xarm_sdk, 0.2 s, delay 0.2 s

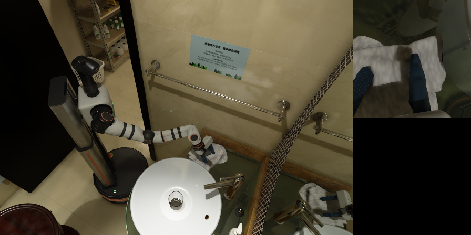R 589 -418 73, 29 -45 -84, -84 -54 0, 70. Camera 239 -904 1180, 20 60 -77, 95 -31 0
arm.set_servo_cartesian([588.7, -417.6, 72.7, 179.9, -32.5, -57.0])
arm.set_gripper_position(624)

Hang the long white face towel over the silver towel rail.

arm.set_servo_cartesian([589.4, -420.2, 42.7, 180.1, -32.9, -57.1])
arm.set_gripper_position(662)
